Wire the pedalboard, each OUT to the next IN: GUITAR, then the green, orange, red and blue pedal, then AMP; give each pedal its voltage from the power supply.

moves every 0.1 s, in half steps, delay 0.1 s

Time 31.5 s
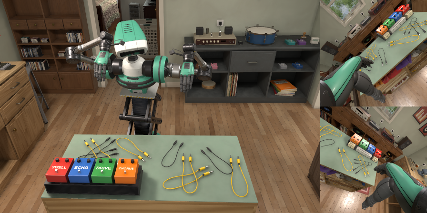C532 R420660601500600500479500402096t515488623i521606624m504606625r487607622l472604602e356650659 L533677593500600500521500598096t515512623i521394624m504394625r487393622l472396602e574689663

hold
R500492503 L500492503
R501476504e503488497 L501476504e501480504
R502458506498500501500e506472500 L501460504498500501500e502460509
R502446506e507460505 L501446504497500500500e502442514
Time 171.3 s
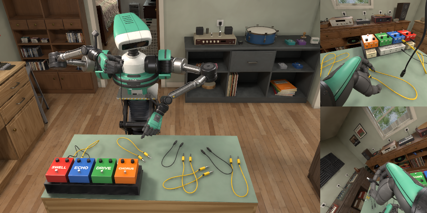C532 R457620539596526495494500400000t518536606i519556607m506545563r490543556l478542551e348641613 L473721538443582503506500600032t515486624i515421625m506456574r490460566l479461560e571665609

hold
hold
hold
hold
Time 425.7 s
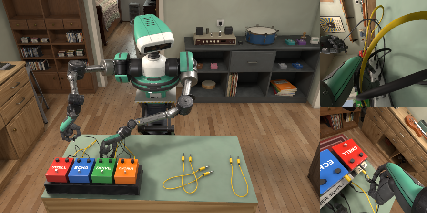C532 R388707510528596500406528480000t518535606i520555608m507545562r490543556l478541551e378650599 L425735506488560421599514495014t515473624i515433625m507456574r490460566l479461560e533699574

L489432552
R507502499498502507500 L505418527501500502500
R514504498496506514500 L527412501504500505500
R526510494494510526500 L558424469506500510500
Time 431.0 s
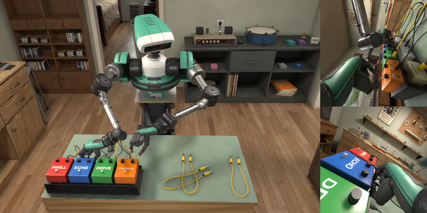C532 R404727493459590487409459505002t517534606i520557608m507545562r490543556l478541551e417664572 L469706483469564430591542498014t515473624i515433625m507456574r490460566l479461560e568684572

Rt500490501i498510499m500498507r500499503l500499503
Rt500498499i498504500m500498508r500498506l501498505
Rt500502499m500500506l500499503
R501496502m500500504r500500504l500500503 L501498502
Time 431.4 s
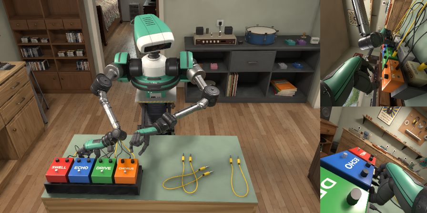C532 R404728493459590487409459505015t517525607i517568607m507543571r490541562l478540556e417664572 L469706483469564430591542498014t515473624i515433625m507456574r490460566l479461560e568684572

R507480502i500499500r500500502l500500502 L509496508504494499500
R511458504r500500502 L520492514509488498500
R518436506m500500501r500500502l501500501 L532486522513484497500
R522420507l501500501 L544482531517478496500
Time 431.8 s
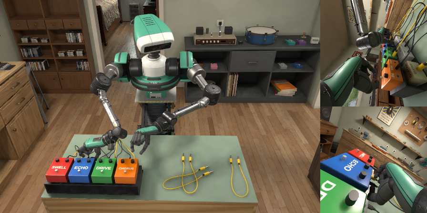C532 R405724494459590487409459505013t517527606i517567608m507543573r490540565l478540558e416661573 L471705485472566430591541503014t515473624i515433625m507456574r490460566l479461560e571681572

R522408510502492499500r500500501e485438516 L559476539523468496500
R517406517502482496500l500499501 L571470547527462498500
R516424531502466493500 L576470549530460501500e550484525
R519446544502450490500 L574472544530460501500
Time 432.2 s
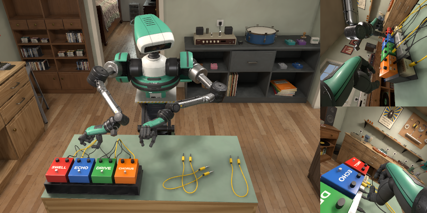C532 R410703497462591484408461496013t517527606i517567608m507543574r490540566l479539559e408645578 L486700494490579439587536532014t515473624i515433625m507456574r490460566l479461560e583679578

R520462551504442489500 L570474543528462502500
R523470552507442489500e413464574 L568474542527464504500
R524474550509442489500e422476575 L566474541526466506500
R526474549509440489500e423492576 L566476541528466508500
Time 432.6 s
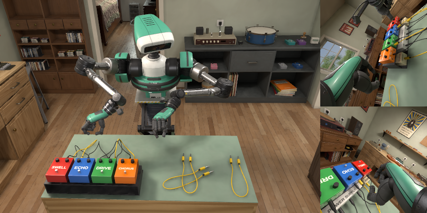C532 R414696506476594474414467462013t517527606i517567608m507543574r490540566l479539560e393639590 L499696503501588452575531558014t515473624i515433625m507456574r490460566l479461560e589676582

R526474549511440491500e427506575 L563474541526466509500
R525476547511442491500e436512573 L563472541525466511500
R523478546510442494500 L566472541523466512500
R525476545512440495500 L571472540524466513500
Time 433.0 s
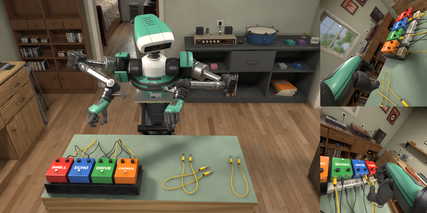C532 R421690517495597475441477423013t517527606i517567608m507543574r490540566l479539560e375640609 L515690513504596471553523582014t515473624i515433625m507456574r490460566l479461560e598672590

R526476543512440495500 L571476540523466515500
R525476542512442495500 L569476541521468516500
R522478539512448498500 L562478539519470516500
R520482536512452498500 L553482534516472515500
